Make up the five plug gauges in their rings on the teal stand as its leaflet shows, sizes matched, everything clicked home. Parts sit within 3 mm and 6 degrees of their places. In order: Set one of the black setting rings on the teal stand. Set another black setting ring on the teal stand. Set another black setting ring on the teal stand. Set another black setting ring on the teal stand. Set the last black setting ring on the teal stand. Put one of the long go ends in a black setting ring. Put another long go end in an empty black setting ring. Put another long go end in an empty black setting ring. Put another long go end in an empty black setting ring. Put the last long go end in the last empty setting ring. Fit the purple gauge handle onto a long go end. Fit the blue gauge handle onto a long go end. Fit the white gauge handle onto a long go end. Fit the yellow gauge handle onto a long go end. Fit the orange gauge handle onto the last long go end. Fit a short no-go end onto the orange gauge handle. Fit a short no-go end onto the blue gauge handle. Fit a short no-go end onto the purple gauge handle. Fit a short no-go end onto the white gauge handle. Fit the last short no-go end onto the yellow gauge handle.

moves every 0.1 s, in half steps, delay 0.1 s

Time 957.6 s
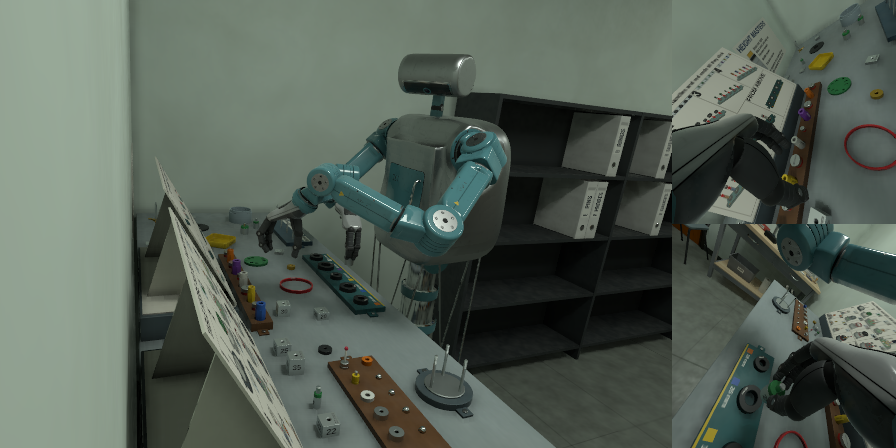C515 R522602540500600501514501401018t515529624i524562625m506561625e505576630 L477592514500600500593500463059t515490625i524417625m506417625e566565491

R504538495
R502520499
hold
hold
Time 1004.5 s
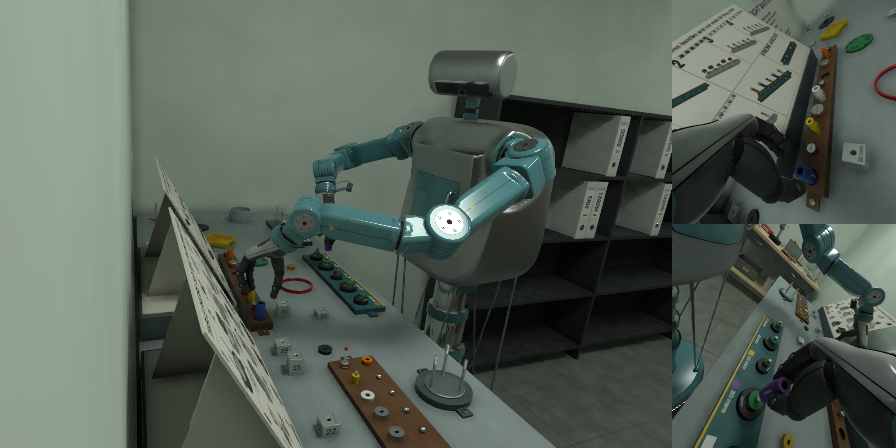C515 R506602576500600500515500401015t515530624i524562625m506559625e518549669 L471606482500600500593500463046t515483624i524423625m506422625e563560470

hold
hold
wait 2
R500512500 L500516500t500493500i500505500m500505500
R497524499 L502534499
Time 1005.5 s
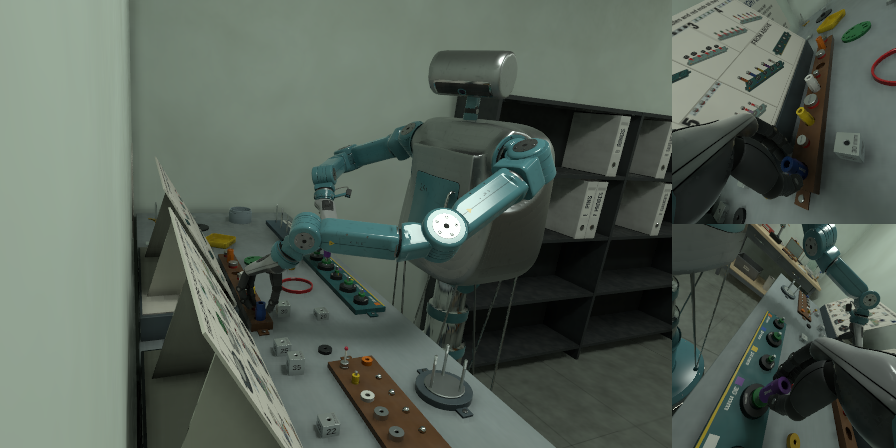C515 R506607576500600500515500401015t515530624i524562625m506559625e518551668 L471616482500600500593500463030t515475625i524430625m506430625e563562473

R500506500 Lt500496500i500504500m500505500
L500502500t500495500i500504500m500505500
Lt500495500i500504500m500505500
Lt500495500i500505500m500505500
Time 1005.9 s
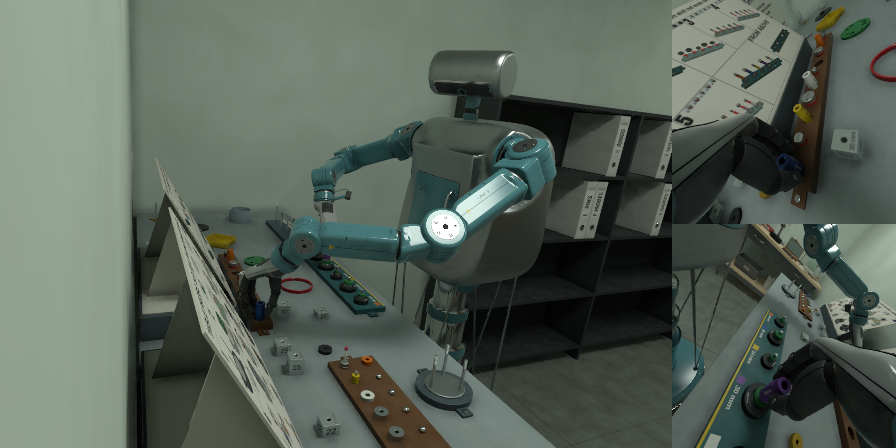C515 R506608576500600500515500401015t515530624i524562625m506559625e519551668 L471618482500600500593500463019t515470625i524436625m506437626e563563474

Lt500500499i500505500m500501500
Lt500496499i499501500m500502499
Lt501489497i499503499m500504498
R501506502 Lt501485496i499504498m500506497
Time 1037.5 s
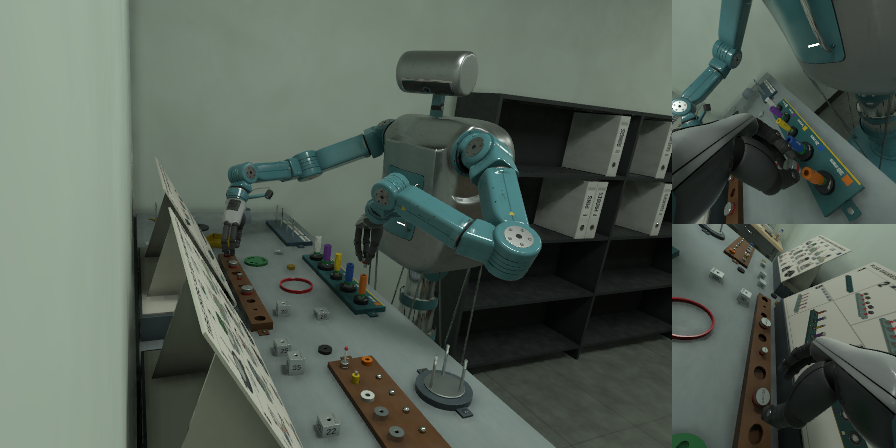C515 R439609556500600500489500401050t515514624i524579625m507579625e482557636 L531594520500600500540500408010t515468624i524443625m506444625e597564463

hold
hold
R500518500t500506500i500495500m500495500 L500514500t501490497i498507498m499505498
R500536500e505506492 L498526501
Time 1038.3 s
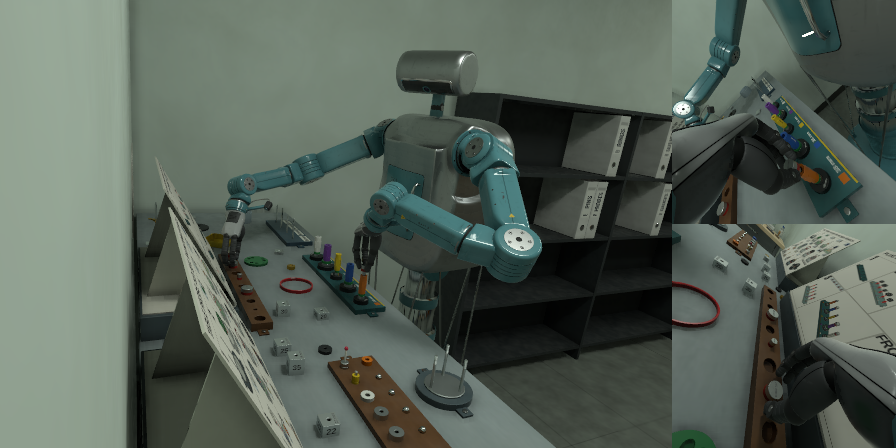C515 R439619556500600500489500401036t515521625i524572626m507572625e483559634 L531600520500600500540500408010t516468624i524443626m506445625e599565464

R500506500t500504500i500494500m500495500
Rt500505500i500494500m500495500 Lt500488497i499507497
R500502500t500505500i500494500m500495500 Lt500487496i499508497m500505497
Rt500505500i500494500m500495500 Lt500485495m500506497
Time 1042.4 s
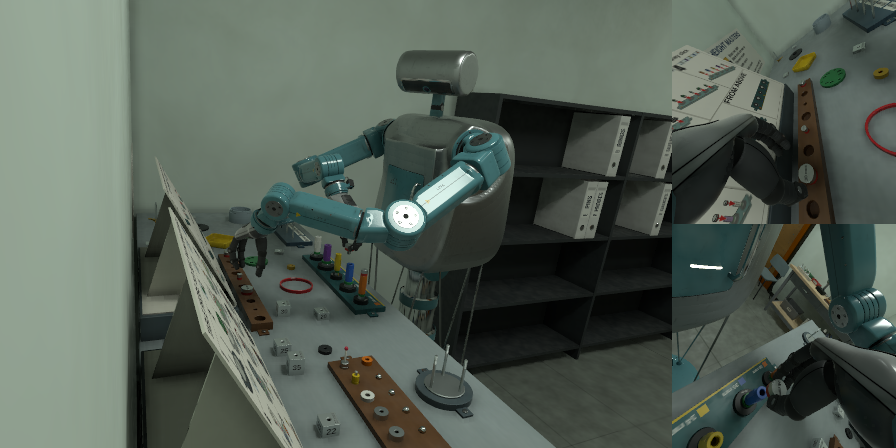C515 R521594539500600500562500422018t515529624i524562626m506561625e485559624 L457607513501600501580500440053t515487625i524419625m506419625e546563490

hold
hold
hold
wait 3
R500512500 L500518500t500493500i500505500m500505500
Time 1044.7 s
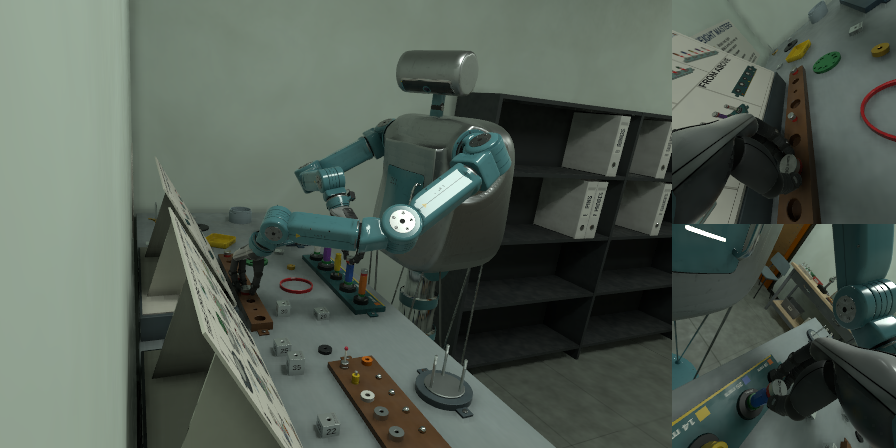C515 R523602538500600500562500421018t514529624i524561625m506561624e487564624 L457620514500600500580500440023t515473624i524436625m506435625e545567494

R498518501
Lt502487497
R498512501
hold
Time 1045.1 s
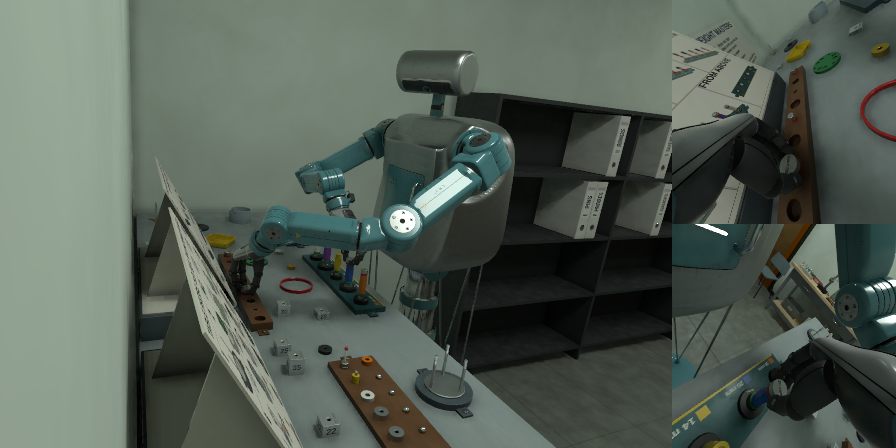C515 R523603538500600500562500421017t514529624i524561625m506561624e488564624 L457620514500600500580500440023t514474624i524436625m506436625e545567494

hold
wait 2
R501510502t502509498i499495499m500497500 L499482498
R501506502t500501500i500499500m500499500 L500462500
R500504500t500499500i500501500m500501500 L506446499
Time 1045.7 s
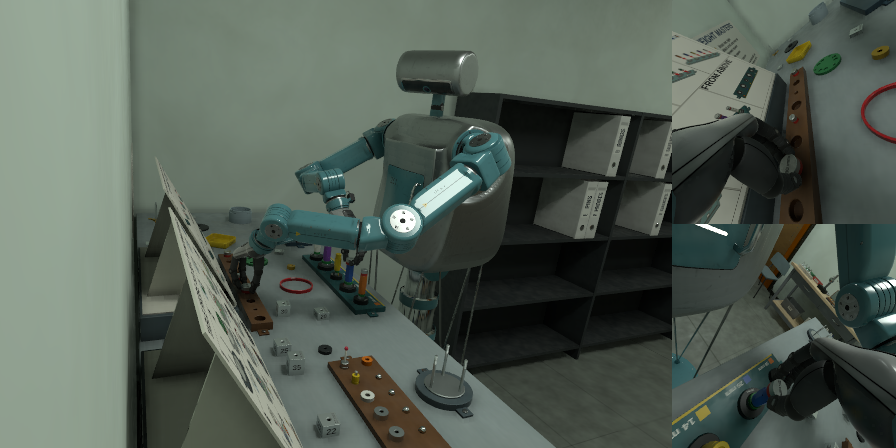C515 R523603538500600500562500421018t515528625i525562626m506561625e488564624 L457617514500600500580500440023t515474624i524436625m506436625e545567494

R498498501t500499500i500502500m500502500 L516438500t502486497i498508498
R499484503t500499500i500502500m500503500 L531438500500504500500t503484496i498509497m500506498
R499468505t500498500i500502500m500503500 L545444501500510500500t503483496i498510497m500507498
R495460515t500493500i499509500m500508500 L564450505500516500500t503482495i498511497
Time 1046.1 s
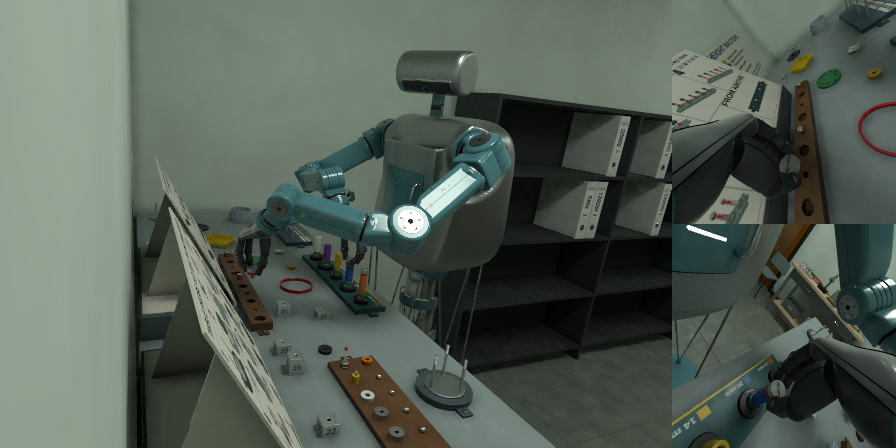C515 R522601539500600500562500422023t514526625i525564626m506564625e487564624 L462605514500600500579500439023t515473624i524436626m506436625e548566488

R487458529t501490500i499513500m500512501 L581454509502522499500t502482495
R476460552500504500500 L592460517501526497500
R463462570500510500500m500506500 L596466523501528497500
R454470582500516500500 L597474537501530497500
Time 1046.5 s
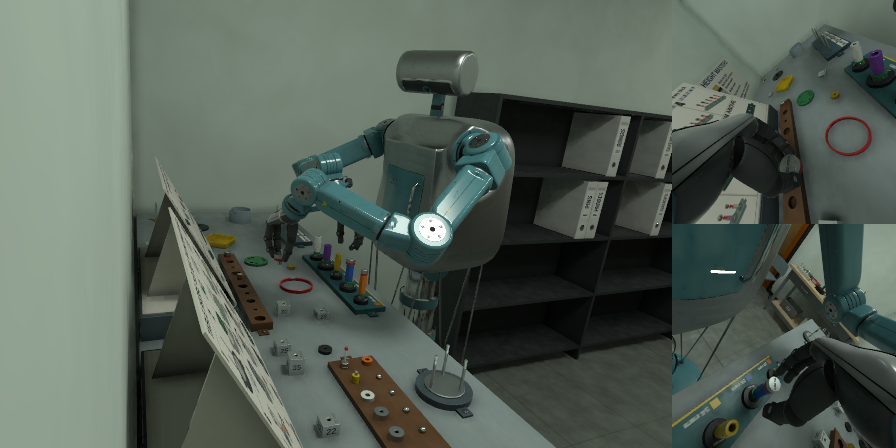C515 R518592547500600500560500420044t515517625i524577626m506576626e484560630 L479595516499600500568500427022t515473624i524436626m506436625e558567480

R447476586500520500500 L596480547502530499500e541504475
R440484586502522499500 L587486559502528499500
R432488581502522499500 L577490573501528497500
R425492576502522499500 L563494588501528497500
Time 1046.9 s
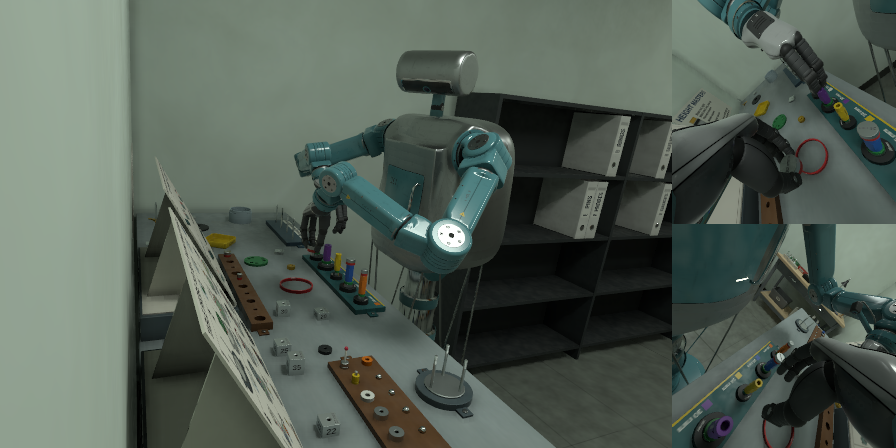C515 R506587565500600500547500412046t515516625i524578626m506577625e483556651 L499591527499600500551500414022t515473624i524436626m506436625e567568474

R418494569502522499500 L549498596501530497500
R410496560500524500500 L534502601502530499500
R405498551500524500500 L520502605500528500500
R400502540503522501500 L505502609500526500500
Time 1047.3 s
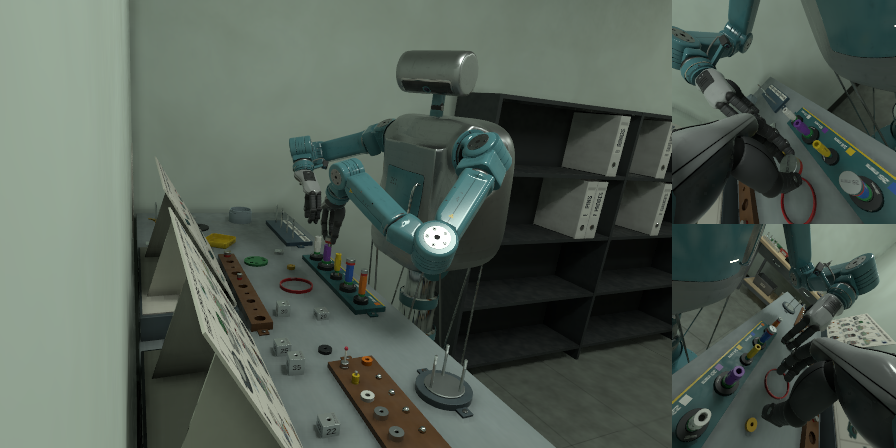C515 R488586579500600499531499405046t515516625i524578626m506577625e487551669 L508591548500600500532500405022t515473624i524436626m506436625e563571480

R398504529501522502500 L497504607502526499500
R395508517500522500500 L491508597502520499500
R394512506500524500500e488494484 L489510582500510500500
R394516494501524502500 L490512557501504502500
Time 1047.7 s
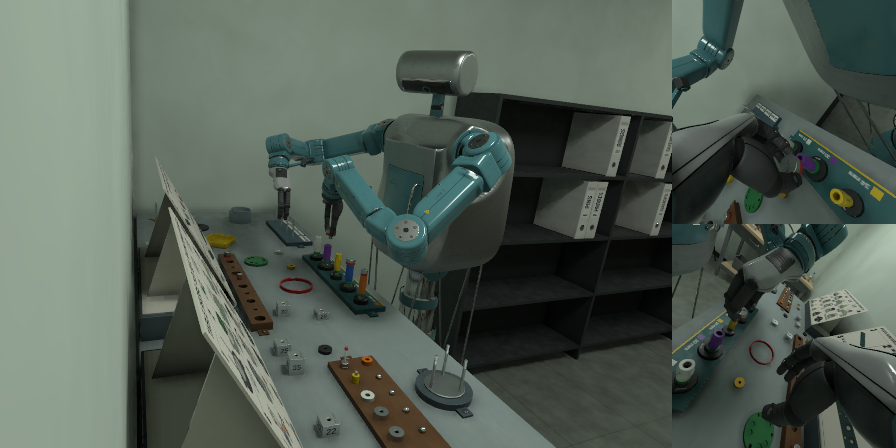C515 R466587585501600500515500401046t515516625i524578626m506577625e488548673 L507592570500600499516499401022t515473624i524436626m506436625e550573494

R397522488501522502500 L494512532
R401528480501522502500 L498508513
R406534476499522503500 L499502503500500500500
R420542476499518503500 L500500500
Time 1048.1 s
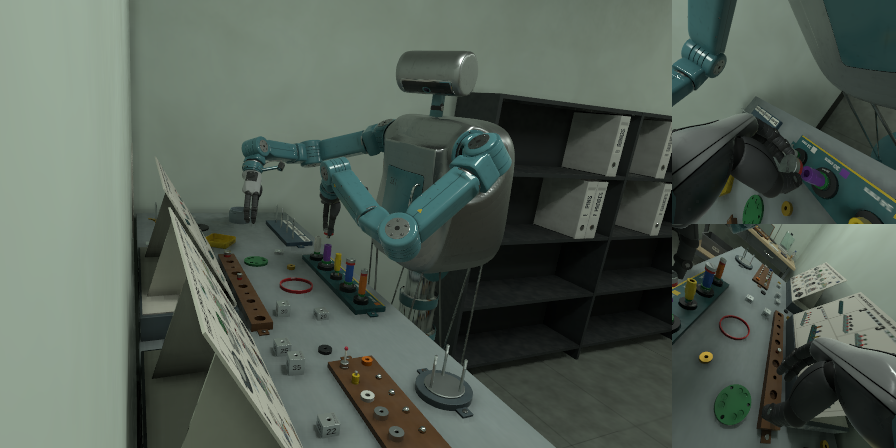C515 R444592582501600500499500400046t515516625i524578626m506577625e484549664 L506594576500600500515500401022t515473624i524436626m506436625e547574500

R434546477501514502500
R451552481501510502500
R467554485499506503500
R482546490
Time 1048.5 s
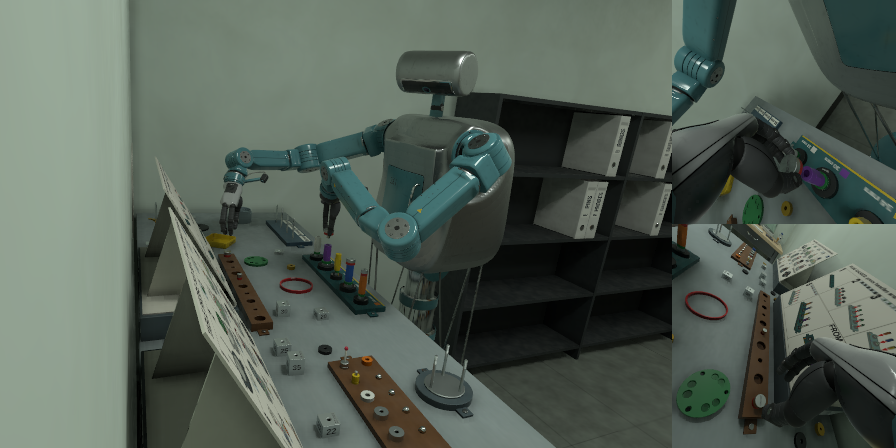C515 R431603578501600500489500401046t515516625i524578626m506577625e481552652 L506594576500600500515500401022t515473624i524436626m506436625e547573501

R492532495
R499518498501500502500
hold
hold
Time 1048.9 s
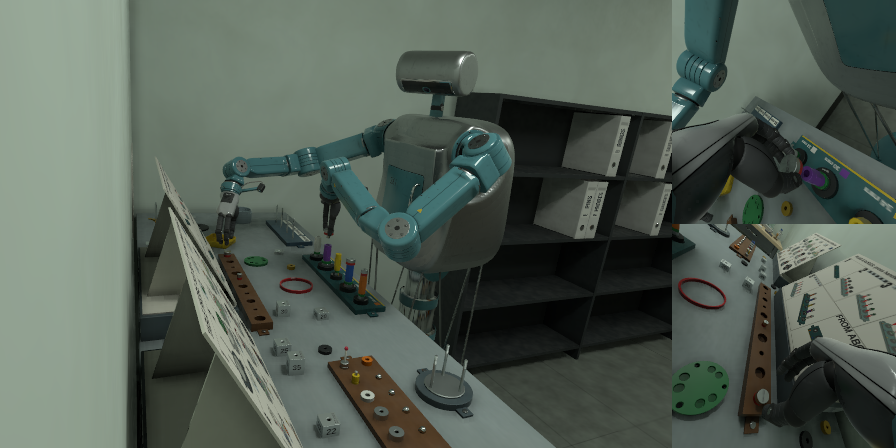C515 R429609577500600500489500401046t515516625i524578626m506577625e482555648 L506594576500600500515500401022t515473624i524436626m506436625e547574501

hold
hold
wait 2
R500516500t500507500i500494500m500495500 L500512500
R500534500 L500524500
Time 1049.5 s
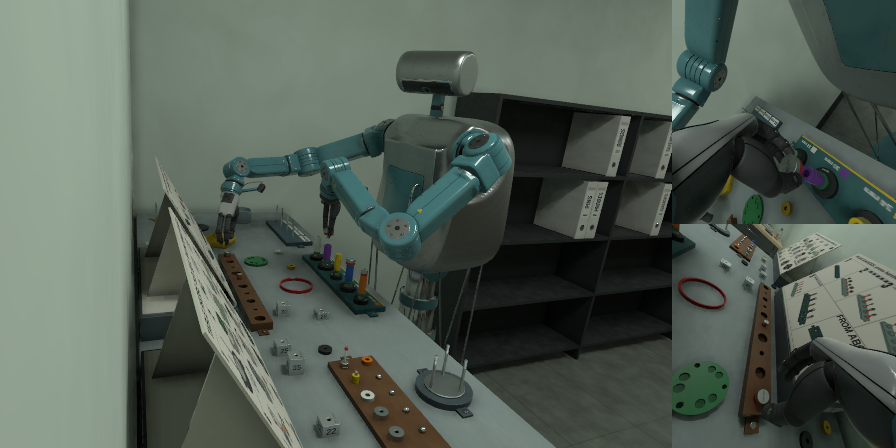C515 R429609577500600500489500401046t515516625i524577626m506577625e482555648 L506594576500600500515500401022t515473624i524436626m506436625e547574501

R500546500t500507499i500494499m500495500 L500526500
R498548501t500506499i500493499m500495500 L500520500
R500534500t500504500m500495500 L500516500
R500516500i500496500m500495500 L500512500
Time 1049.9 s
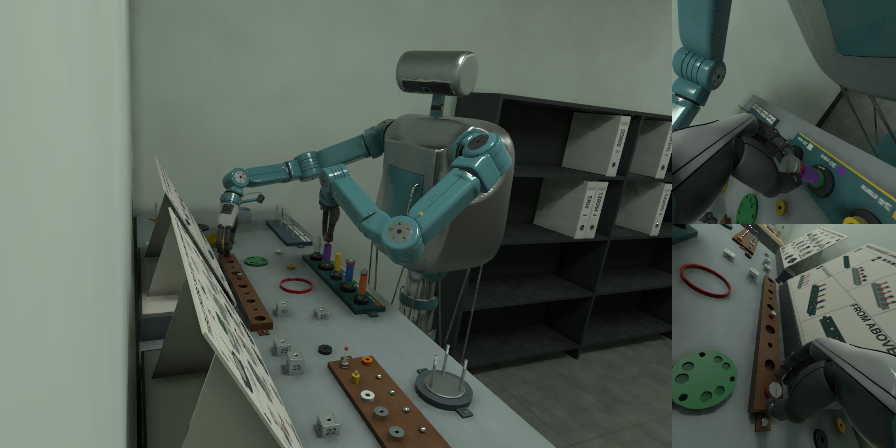C515 R429619577500600500489500401029t515525624i524568625m506570625e483559646 L506600576500600500515500401022t515473624i524436626m506436625e549575500

R500506500t500503500i500497500m500495500 L500506500
R500504500t500504500i500497500m500495500 Lt501483495m499507497
Rt500504500i500496500m500495500
Rt500504500m500495500
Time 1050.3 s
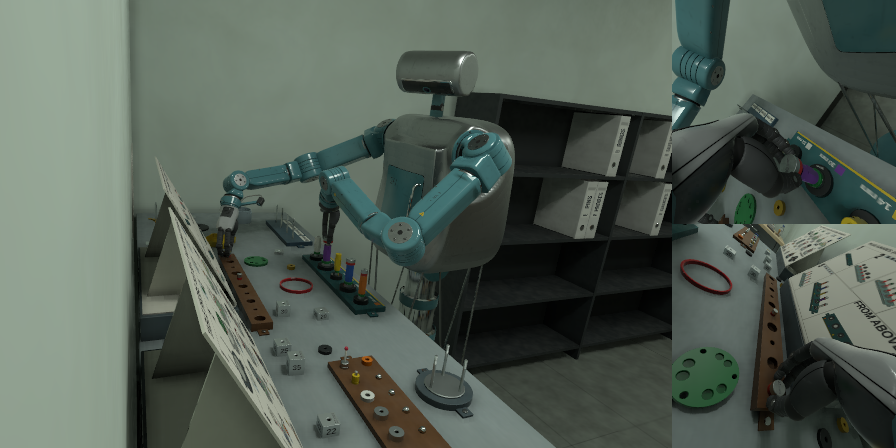C515 R429620577500600500489500401020t516529624i524564625m506563625e484559645 L506601576500600500515500401022t515473624i524436626m506436625e550576500

Rt499504500i500499500m500495500
Rt499499500i500501500m500498500
Rt500506498i499497499m500498498 L500502500
Rt501512496i499495498m500496497 L500508500
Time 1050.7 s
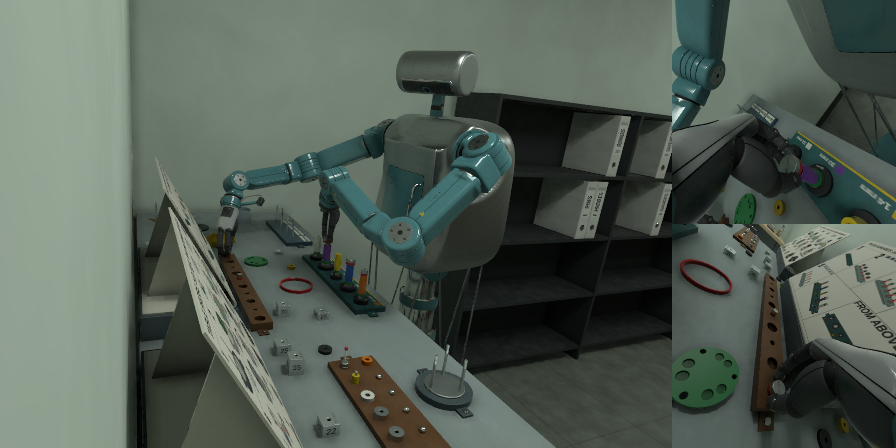C515 R429620577500600500489500401017t515530625i524563625m506560626e484559645 L506601576500600500515500401022t515473624i524436626m506436625e550576500

Rt501508498i499497500m500497499 L500514500
Rt501508498i499496499m500496499 L500516500
Rt501509498i499495499 L499516498
Rt501510497i499494498m500495497 L499516498
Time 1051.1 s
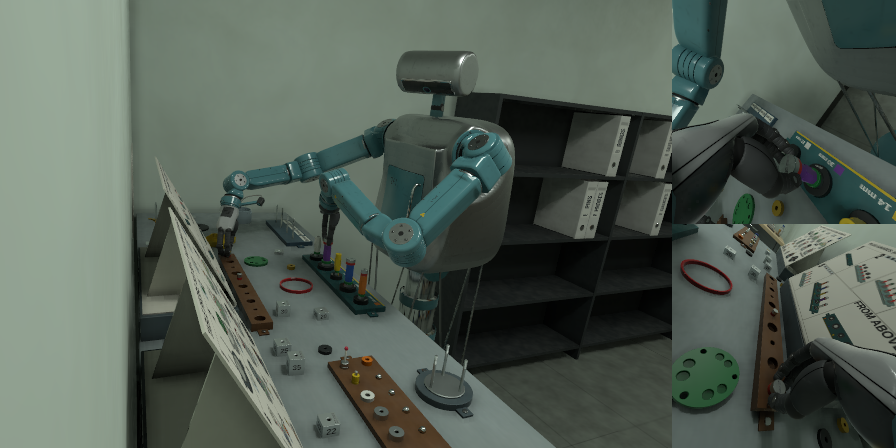C515 R429620577500600500489500401015t515532624i523563625m506560625e484559645 L506602576500600500515500401022t515473624i524436626m506436625e550576501

Rt501511497 L499514498
Rm500495498
hold
Lt502483496i499511496m500506498
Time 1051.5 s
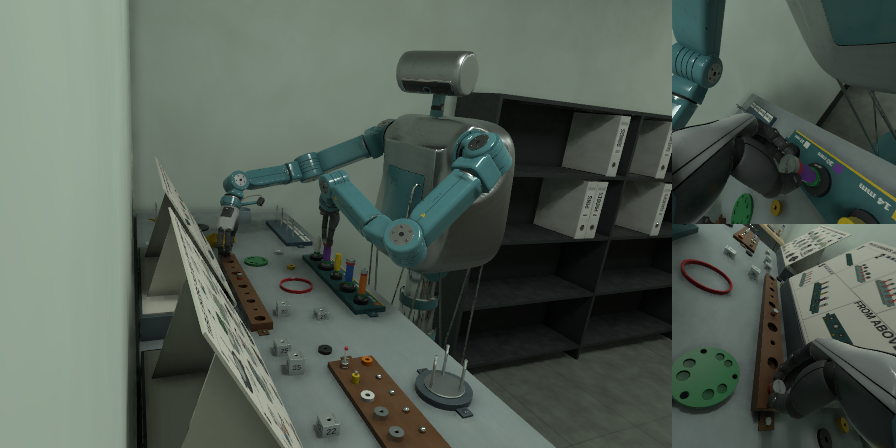C515 R429620577500600500489500401014t515532624i523562625m506560625e484559645 L506603576500600500515500401022t515473624i524436626m506436625e551577500

hold
hold
R499482498t501513497i499493499m500494498 L499508498t501491498i499505499m500503499
R500460500t501513496i499493498e492478517 L499504498t499500500i499500500m500499500
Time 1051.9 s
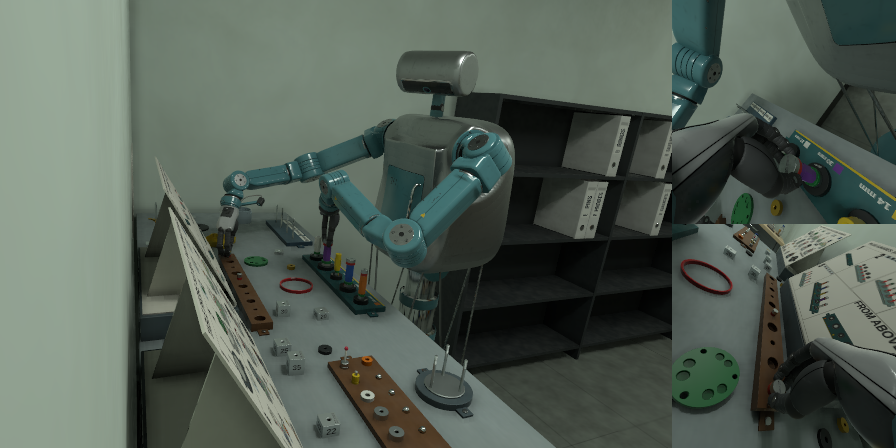C515 R430620577500600500489500401014t515532624i523562625m506560625e484559645 L506603576500600500515500401022t515474624i525437625m506437625e551577500

R505442501 L500502500t500501500i499499500
R512432504500498500500 L500496500t500501500i500498500m500498500
R523432507500494500500 L500482500t500502500i500498500m500498500
R534436510500488500500t502515496i499492498m499493497 L497464495t500502500i500498500m500497500
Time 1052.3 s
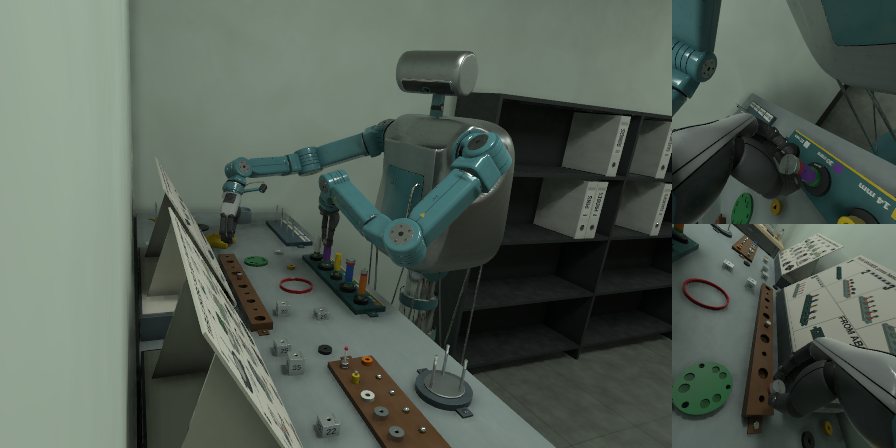C515 R431607578500600500490500401014t515532624i523562625m506560625e482555650 L506602576500600500515500401027t515476625i524434626m506434625e550577500

R549448512499484498500t502516495 L488454477500496500500t500507500i500490500m500492500
R560454515499484498500 L478454457500492500500m500491501
R574462518500482500500t502515495i499491497m500493497 L469468437500482500500
R586468522502478499500 L457484425500470500500m501497500
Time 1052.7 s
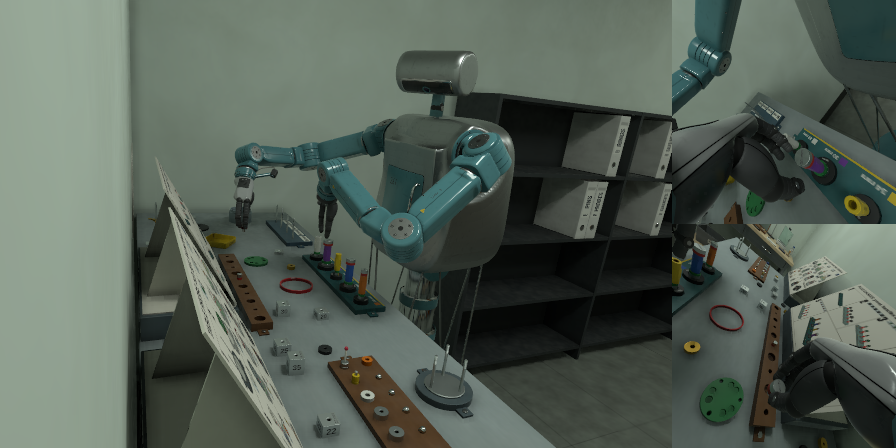C515 R443596581499600500501500400013t515533624i524563626m505560625e483551659 L503593570500600500519500402041t515482625i524425626m506426625e548573498

R597476525501476497500 L449494423500464500500
R604484528499474498500e523488556 L444498427500464500500
R607492529499474498500e524486555 L439500434500464500500m500499500
R608496528501476497500 L435500439500462500500
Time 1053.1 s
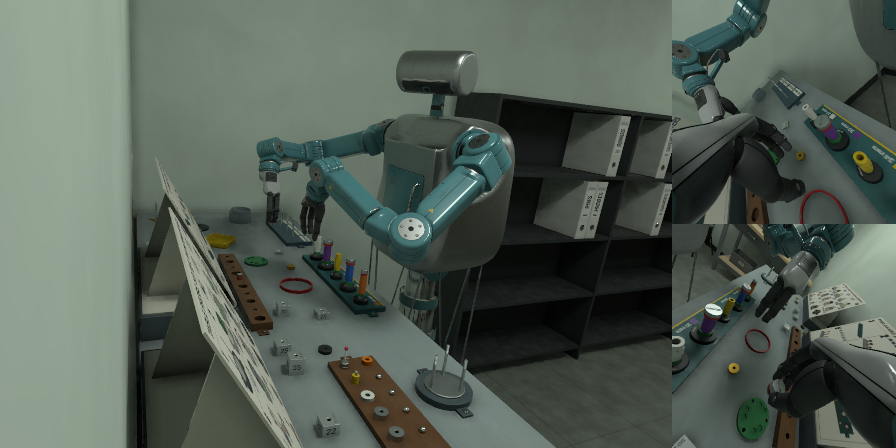C515 R463591586499600500519500402013t515533624i525562625m506560625e487549671 L492592554500600500544500410044t515483625i524424626m507424625e551571490

R608502528501476497500 L429500445500462500500
R605504527501476497500 L425502450498462501500
R599508524501480497500 L421500459498462501500
R586512522499486498500 L418500466498464501500
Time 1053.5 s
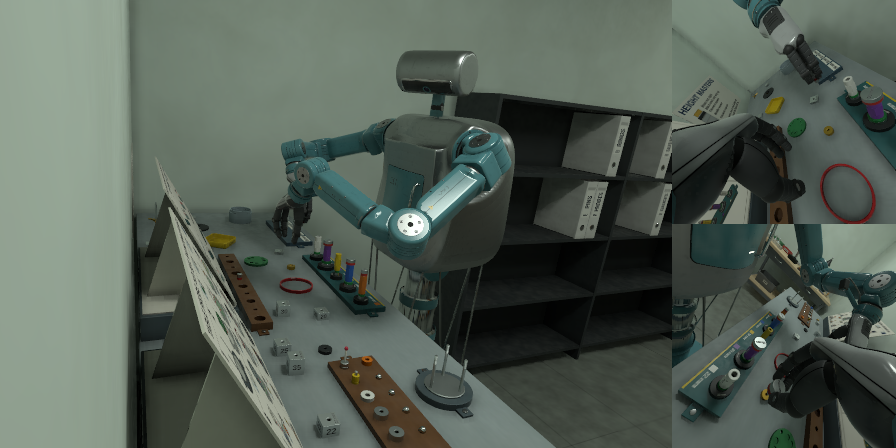C515 R486591592499600500535500406013t515533624i525562625m506560625e493548681 L476592542500600500567500426044t515483625i524424626m506424625e550568489

R560516517499492498500 L416502469498464501500
R534516510 L415506477499462503500
R515512502 L418520484499464503500
L427538491499466503500
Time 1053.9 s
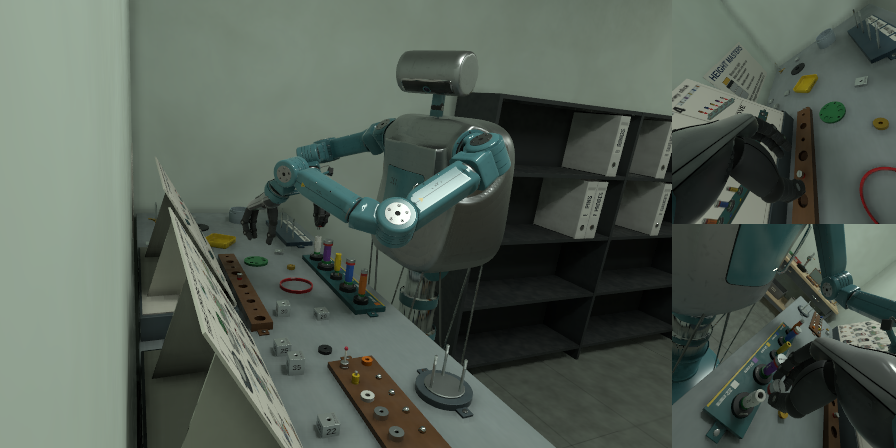C515 R498594595500600500540500408013t515533624i525562625m506560625e497547686 L458593536501600500585500447044t515483625i524424626m506424625e542564495

L447556497499474503500
L467566499498482501500
L484558500498490501500
L494538501
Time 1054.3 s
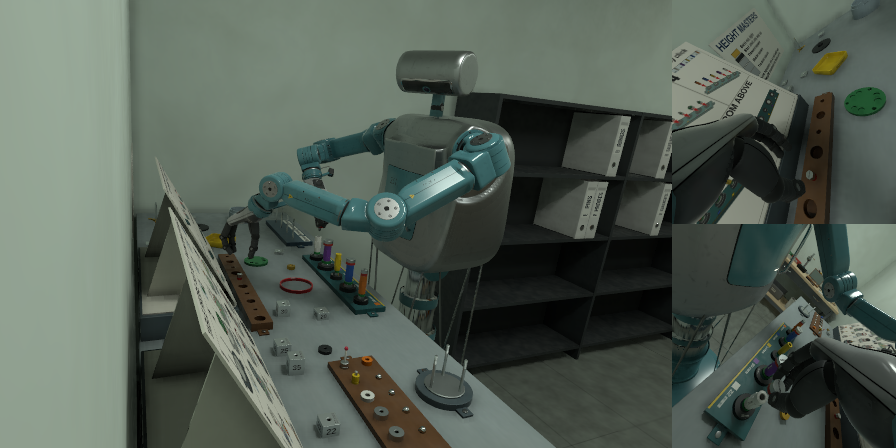C515 R498595595500600500540500408013t515533624i525562625m506560625e497547686 L448605535501600500593499463044t515483625i524424626m506424625e538563503

L499518503
L501506502
hold
hold
hold
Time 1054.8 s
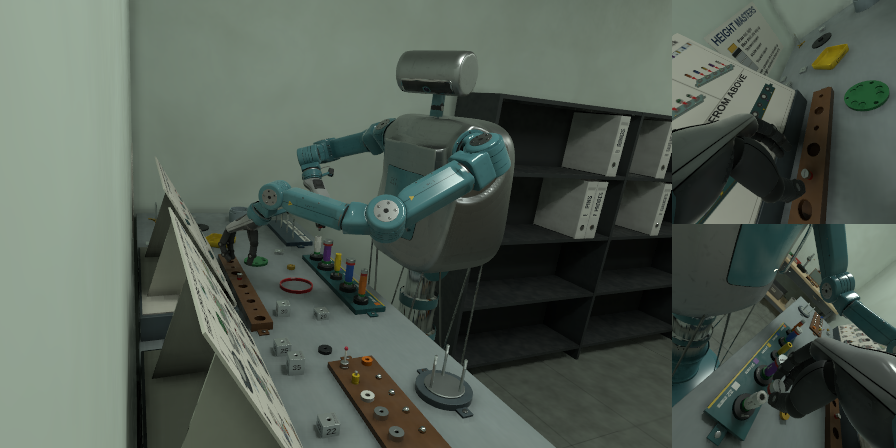C515 R498594595500600500540500408013t515533624i525562625m506560625e497547686 L448608535500600500593500463044t515483625i524424626m506424625e538564505

Rt503515495i498490497
hold
hold
R498512501 L500518500t500494500i499506500m500505500
R496524500 L498536501
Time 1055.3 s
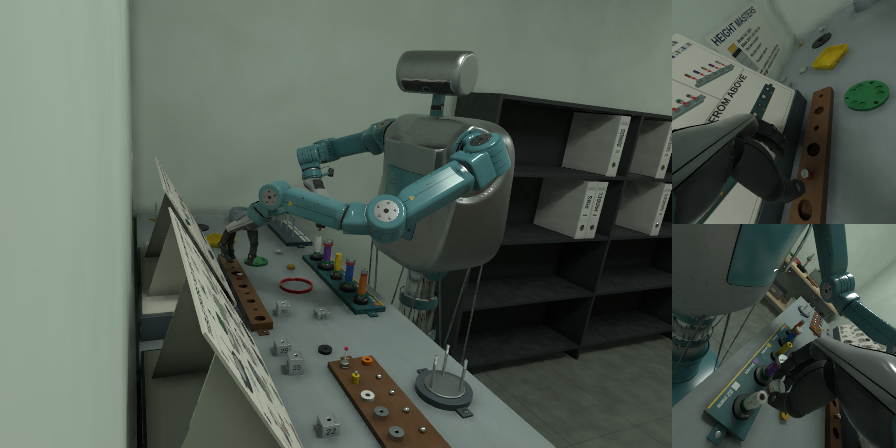C515 R498595595500600500540500408013t516533624i525562625m506559625e497547686 L448608535500600500593500463044t515483625i524424626m506424625e538564504

R496526500 L498546501t500495500i500506500m500505500
R498522501 L500546500t500495500i500506500m500505500
R500516500 L502534499t500495500i500506500m500505500
R502512499 L500518500t500495500i500506500m500505500
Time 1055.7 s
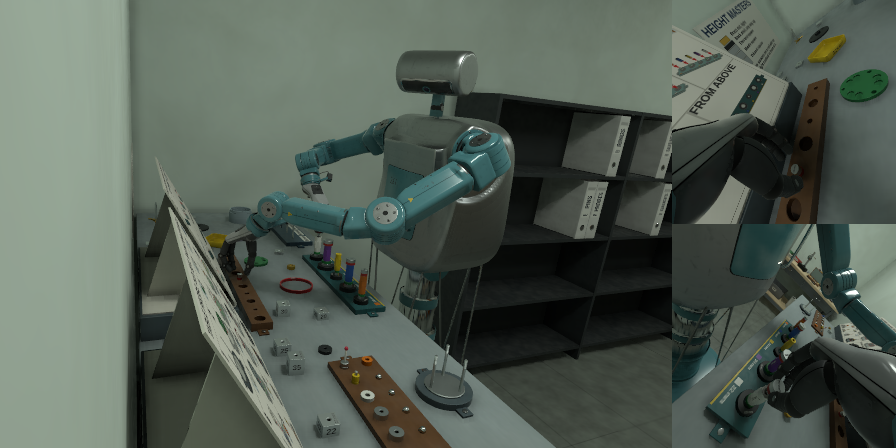C515 R497600595500600500540500408013t516533624i525562625m506559625e498549686 L447617535500600500593500463031t515477625i524431626m506430625e539566507

Lt500495500i500506500m500505500
L500504500t500495500i500506500m500505500
Lt500495500i500506500m500505500
Lt500495500i500506500m500505500
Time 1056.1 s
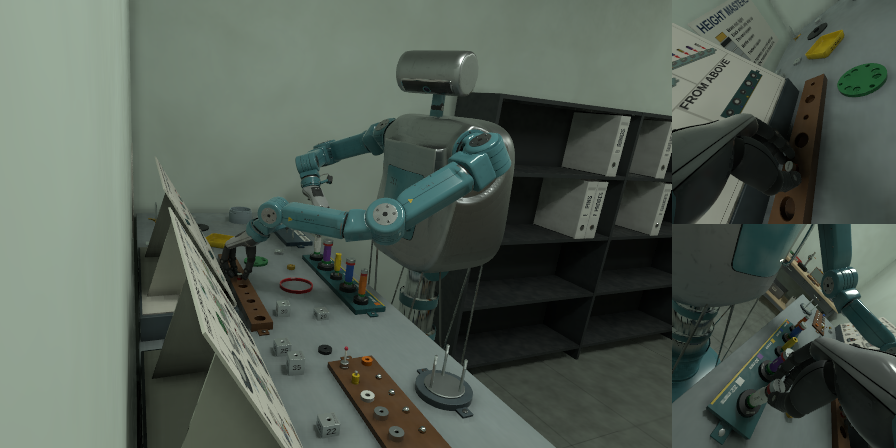C515 R498601595500600500540500408013t516533624i525562625m506559625e498550686 L448620535500600500593500463018t515470625i524439626m506436625e539567508

Lt500495500i500506500m500505500
Lt500499500i500507500m500505500
R498504501 Li500502499m500505500
R498510501 Lm500505500
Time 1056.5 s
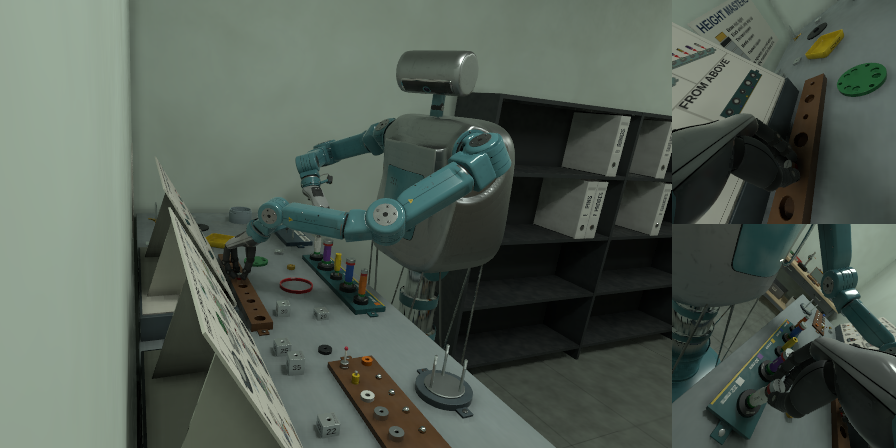C515 R498601595500600500540500408013t516533624i525562625m506559625e498550686 L448620535500600500593500463009t515467625i524445627m506443625e539567508

R500514500t501514495i497489496 Lt501493498i499505498m500501499
R500516500 Lt501487496i499508498m500502498
R499516503 Lt501484495i498509498m499504497
R499516503t501516495i499491497m500496498 Lm499506497
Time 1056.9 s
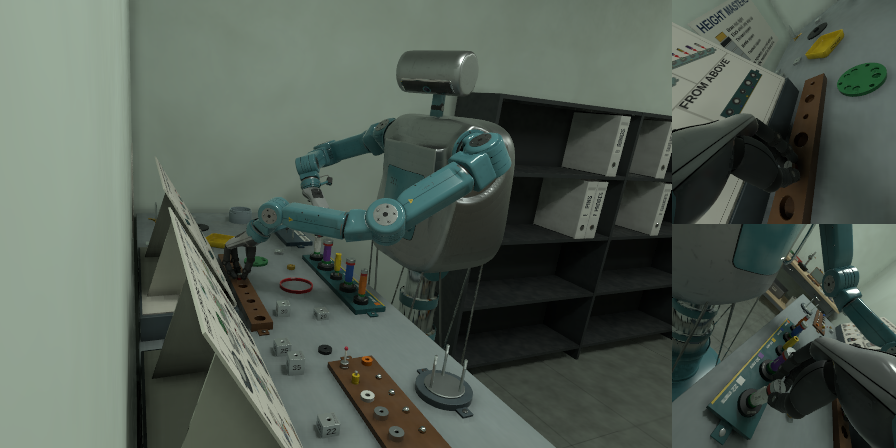C515 R498602595500600500540500408013t516532624i523562625m506558624e498550686 L448620535500600500593500463006t515466625i525447626m507444625e539567508

R498512501 Lt502487496
hold
Lt502487496
hold
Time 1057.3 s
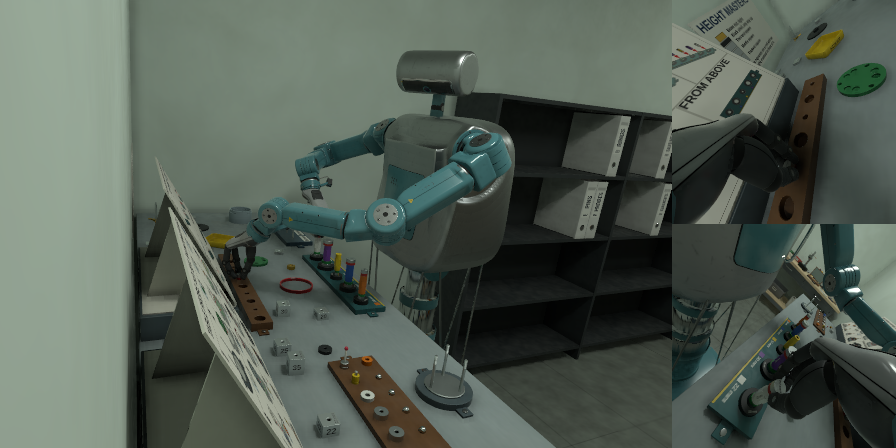C515 R497603595500600499540499408013t516532624i524561625m506558624e498551686 L448620535500600500593500463005t514465624i524448626m506444625e539567508

Lt502486496i498508497m500507497
hold
Lt502485496i497508497
hold
hold
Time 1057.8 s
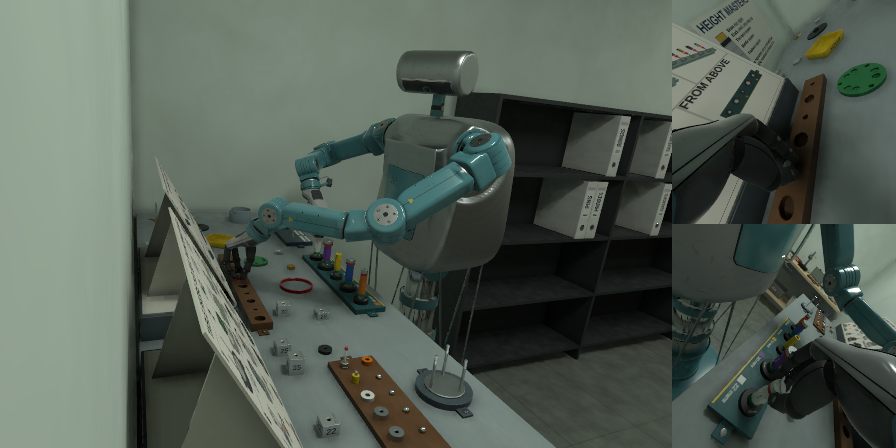C515 R497603595500600499540499408013t516532624i524561625m506558624e498551686 L448620535500600500593500463004t514465625i525449626m506444625e539567508

Rt501512497i498493498m500497500 L497482499
R499506503t500504499i499498499m500499500 L499460498
R499504503t500499500i500501500m500501500 L503442501500502500500t503484495m500508496
R498498501t500499500 L512434504502506499500t503483494i498509496
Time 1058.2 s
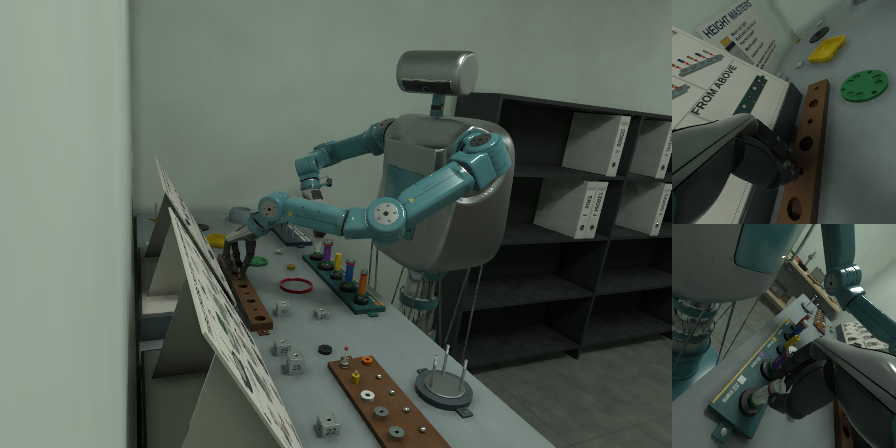C515 R497603595500600500540500408014t516531624i524562625m506559625e498551686 L448614535500600500593500463004t514465625i524448626m506444626e539566506

R498482501t500498500i500501500m500502500 L524432509502512499500m499509495
R496464500500502500500t500498500i500502500m500503500 L535436511500522500500
R483458499500510500500t500495500i500506500m500508500 L547446516500530500500t503483494
R466460497500520500500t500489500i500511500m500513500 L556454520500534500500m500510495
